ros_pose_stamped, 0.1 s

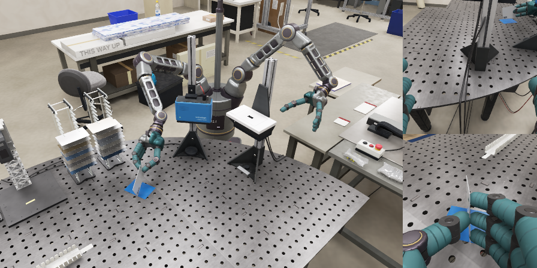R 993 -388 110, 89 -16 -43, -17 -99 1, 0, tips 0 -13 231, 37 10 233, 0 11 233, -37 11 233. L 581 549 250, 67 -64 -37, -67 -74 4, 202, tips 0 120 232, 37 -117 234, 0 -117 234, -37 -117 234. Camera 2254 52 1276, -81 -7 -58, -8 100 0
right_pose: {position: {x: 0.9932, y: -0.3881, z: 0.1099}, orientation: {x: 0.842, y: -0.069, z: 0.533, w: 0.049}}
right_gripper: {position: 0.0000}
right_thumb: {thumb_x: 0.0000, thumb_y: -0.0131, thumb_z: 0.2306}
right_index: {index_x: 0.0368, index_y: 0.0103, index_z: 0.2333}
right_middle: {middle_x: 0.0000, middle_y: 0.0106, middle_z: 0.2334}
right_ring: {ring_x: -0.0368, ring_y: 0.0108, ring_z: 0.2334}
left_pose: {position: {x: 0.5807, y: 0.5489, z: 0.2499}, orientation: {x: 0.778, y: -0.288, z: 0.515, w: 0.219}}
left_gripper: {position: 0.2017}
left_thumb: {thumb_x: 0.0000, thumb_y: 0.1196, thumb_z: 0.2318}
left_index: {index_x: 0.0368, index_y: -0.1169, index_z: 0.2345}
left_middle: {middle_x: 0.0000, middle_y: -0.1169, middle_z: 0.2345}
left_ring: {ring_x: -0.0368, ring_y: -0.1169, ring_z: 0.2345}

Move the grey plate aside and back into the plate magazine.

right_pose: {position: {x: 0.9673, y: -0.3652, z: 0.1109}, orientation: {x: 0.853, y: -0.046, z: 0.518, w: 0.029}}
right_thumb: {thumb_x: 0.0000, thumb_y: 0.0055, thumb_z: 0.2221}
right_index: {index_x: 0.0369, index_y: -0.0025, index_z: 0.2279}
right_middle: {middle_x: 0.0000, middle_y: -0.0030, middle_z: 0.2267}
right_ring: {ring_x: -0.0369, ring_y: -0.0028, ring_z: 0.2268}
left_pose: {position: {x: 0.5809, y: 0.5489, z: 0.2498}, orientation: {x: 0.778, y: -0.288, z: 0.515, w: 0.217}}
